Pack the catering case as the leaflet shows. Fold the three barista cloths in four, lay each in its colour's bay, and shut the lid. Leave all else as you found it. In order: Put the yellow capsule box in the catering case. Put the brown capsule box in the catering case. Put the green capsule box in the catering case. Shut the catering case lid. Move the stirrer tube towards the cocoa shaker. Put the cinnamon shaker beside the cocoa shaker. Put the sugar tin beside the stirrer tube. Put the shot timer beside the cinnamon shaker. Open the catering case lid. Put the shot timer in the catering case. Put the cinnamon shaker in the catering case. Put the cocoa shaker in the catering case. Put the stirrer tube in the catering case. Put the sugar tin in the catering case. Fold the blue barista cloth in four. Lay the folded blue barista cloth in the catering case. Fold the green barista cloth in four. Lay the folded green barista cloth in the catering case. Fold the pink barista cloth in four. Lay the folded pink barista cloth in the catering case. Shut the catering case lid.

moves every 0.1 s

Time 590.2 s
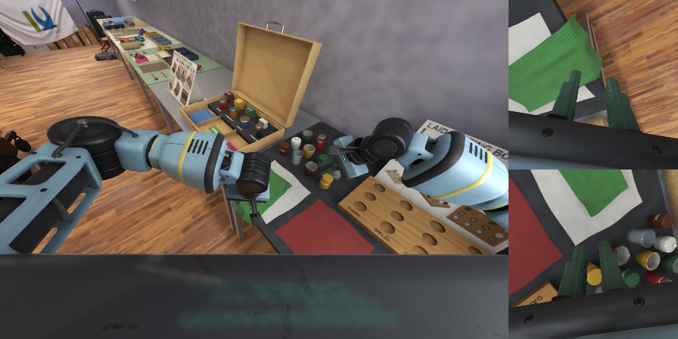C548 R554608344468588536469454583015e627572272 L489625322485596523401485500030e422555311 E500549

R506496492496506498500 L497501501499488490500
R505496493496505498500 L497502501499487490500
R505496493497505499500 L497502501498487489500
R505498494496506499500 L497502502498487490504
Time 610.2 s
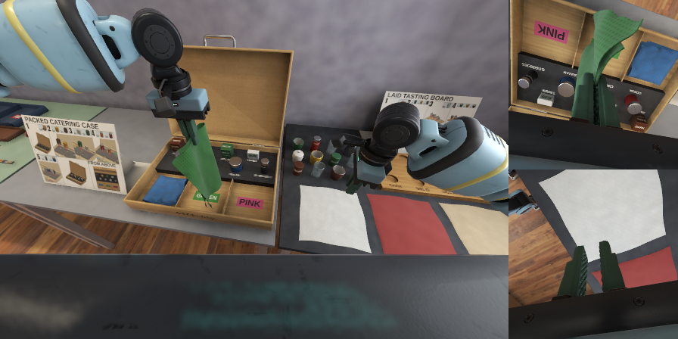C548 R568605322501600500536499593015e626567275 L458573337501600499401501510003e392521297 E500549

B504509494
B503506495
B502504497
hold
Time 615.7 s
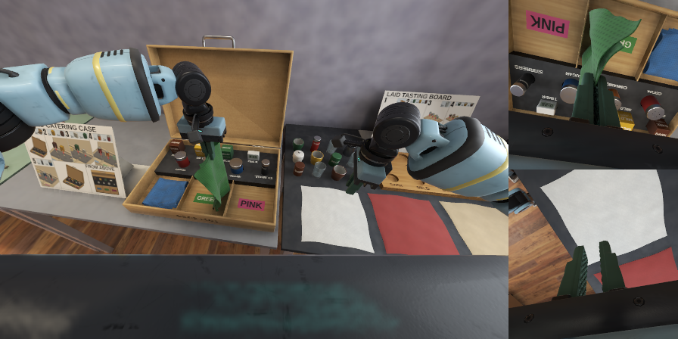C548 R568605322501600500536499593015e626567275 L464594344500600500401500514003e399531303 E500549

L498489500
L498489500
L498489500499499500500
L498494500
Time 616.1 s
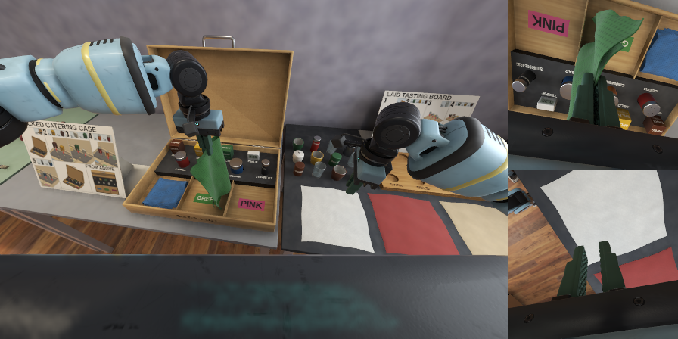C548 R568605322501600500536499593015e626567275 L463589344500600500401500513003e398529302 E500549

L499498500500500500500
hold
hold
hold
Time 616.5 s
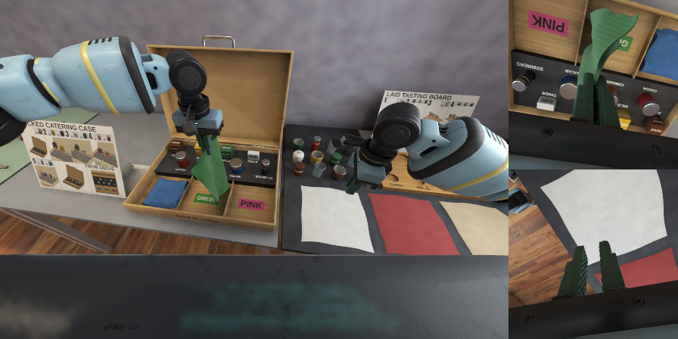C548 R568605322501600500536499593015e626567275 L463589344500600500401500513003e398529302 E500549

hold
hold
hold
hold
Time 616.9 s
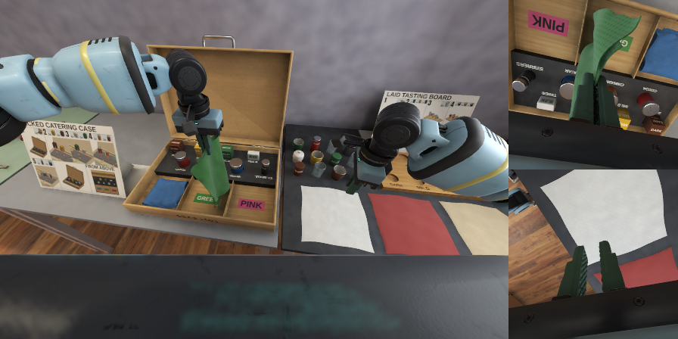C548 R568605322501600500536499593015e626567275 L463589344500600500401500513003e398529302 E500549

hold
hold
hold
hold
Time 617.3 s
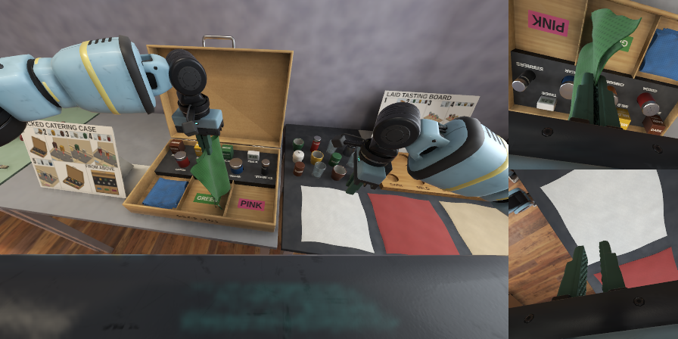C548 R568605322501600500536499593015e626567275 L463589344500600500401500513003e398529302 E500549

L497506500e499499499
L494512501
L492513501
L490512501
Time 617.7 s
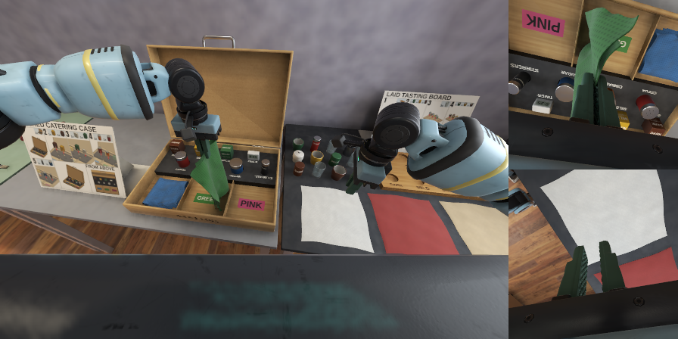C548 R568605322501600500536499593015e626568275 L461593344500600500401500513003e397530302 E500549

L489511501
L489512501
L489512501
L489511502
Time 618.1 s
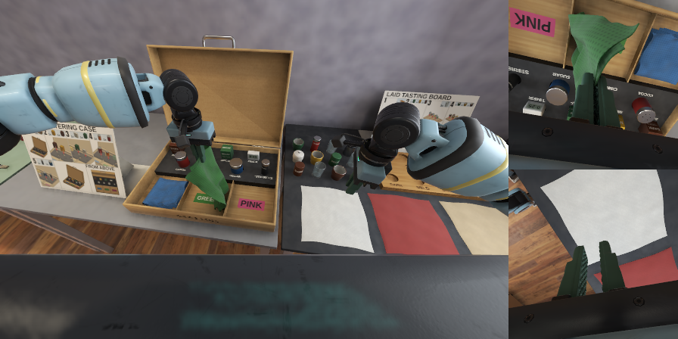C548 R568605322501600500535499593015e626568275 L456598345500600500401500513003e393533301 E500549

L489511502
L488511501
L488510501
L488510501
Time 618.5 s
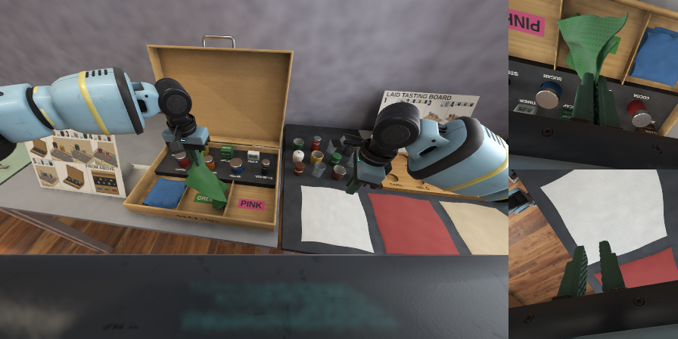C548 R568605322501600500535499593015e626568275 L450603345500600500401500513003e390536299 E500549

L488510502
L489510502
L489510502
L488511501e494502496
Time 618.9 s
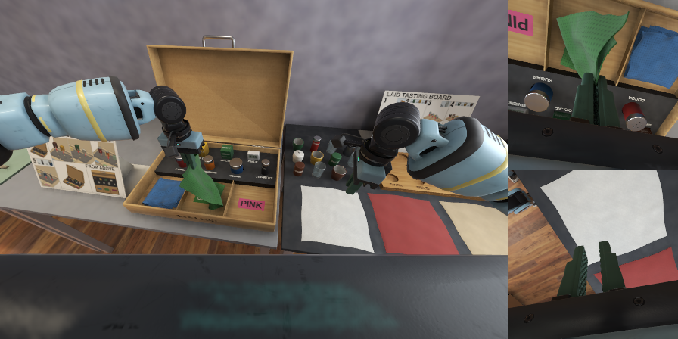C548 R568605322501600500536499593015e626567275 L445608346500600500401500513003e387539298 E500549

L488511501
L489510502
L489511502
L488511502
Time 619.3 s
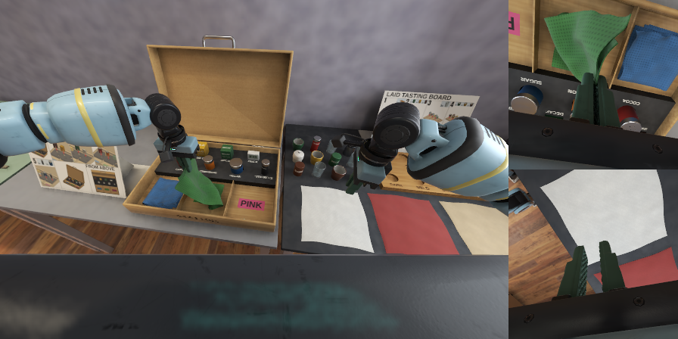C548 R568605322501600500536499593015e626568275 L440612347500600500401500513003e385540296 E500549

L488510502501501500500
L488510501
L488511501500500500500
L488511502
